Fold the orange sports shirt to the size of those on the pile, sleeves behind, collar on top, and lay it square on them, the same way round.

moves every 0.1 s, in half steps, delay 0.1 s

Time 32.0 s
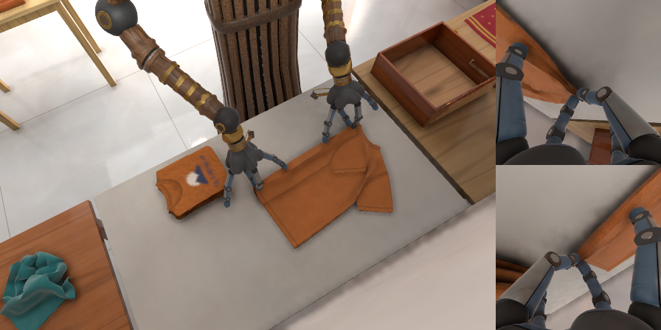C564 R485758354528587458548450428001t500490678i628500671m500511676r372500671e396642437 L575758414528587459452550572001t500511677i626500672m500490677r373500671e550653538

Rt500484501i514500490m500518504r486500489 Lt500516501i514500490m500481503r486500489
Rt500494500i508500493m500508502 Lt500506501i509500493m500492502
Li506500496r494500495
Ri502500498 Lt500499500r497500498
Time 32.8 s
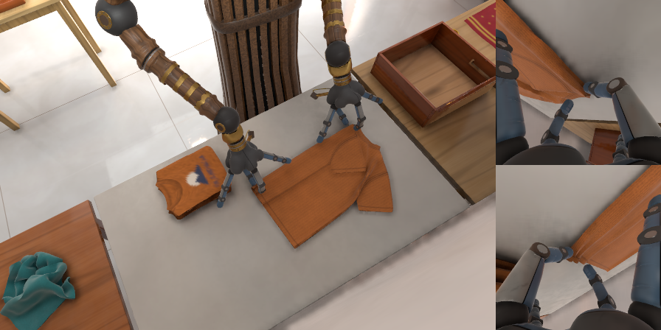C564 R485758354528587458548450428036t500472679i645500659m500528679r354500658e396642437 L575758414528587459452550572036t500528679i645500659m500472679r354500657e550653538

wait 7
L500498503
R499496504 L498496506
R497492508 L496494509
R492486514 L492488514
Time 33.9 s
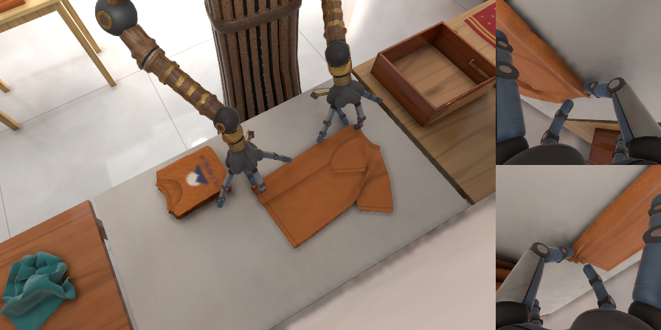C564 R485758354528587458548450428036t500472679i646500657m500528679r354500658e395642437 L575758415528587459452550572036t500528679i645500659m500472679r354500657e549653538

R490482517e475484494 L490482517
R488478519e469476482 L490478517
R492472517e472478487 L492474514
R494468511503500502500e478482486 L494468511503500502500
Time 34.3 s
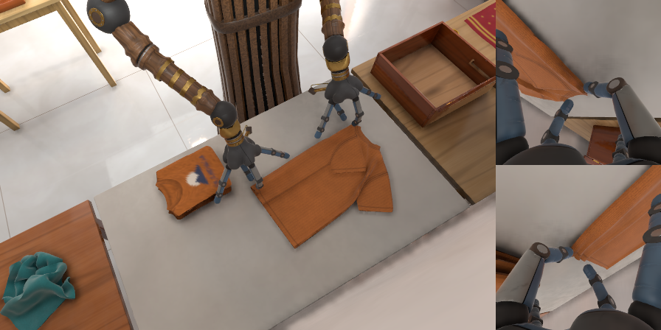C564 R483754357527587458548450428036t500472679i646500657m500528679r354500658e390639437 L573755418528587459452550572036t500528679i645500659m500472679r354500657e548652542

R498464506506500505500e483482480 L498464506506500505500
R502462504509500504500e485482476 L500464503508500506500
R500460503509500504500 L500462503508500506500
R499460504508498506500 L500462503508498506500
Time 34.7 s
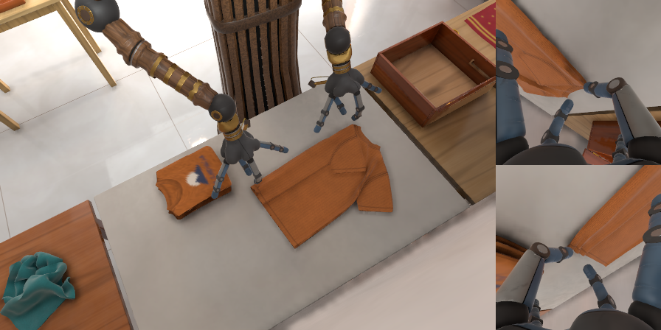C564 R482747359525589462549454426036t500472679i646500657m500528679r354500658e386635433 L572747419525589462451546574036t500528679i644500659m500472679r354500657e548651544

R500462503506498505500 L499462504506498505500
R502466501506500505500 L500466503506500505500
R502470504505500504500 L503472502505500504500
R502478501503500502500 L504480501504500501500
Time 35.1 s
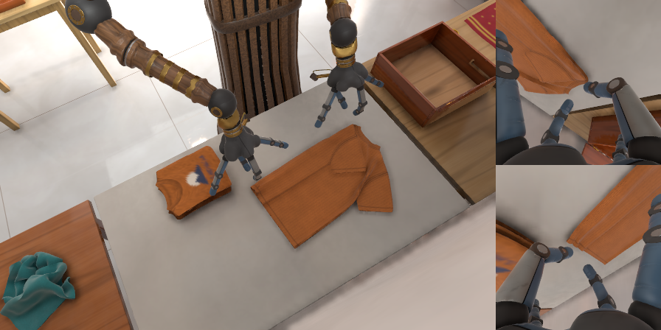C564 R482739359522592467551460424036t500472679i646500657m500528679r354500658e383631429 L571739420522592467449540576036t500528679i644500659m500472679r354500658e548651544

R500486500 L502486501
R503492502502500501500 L502492501502500501500
hold
R500498503 L500500503
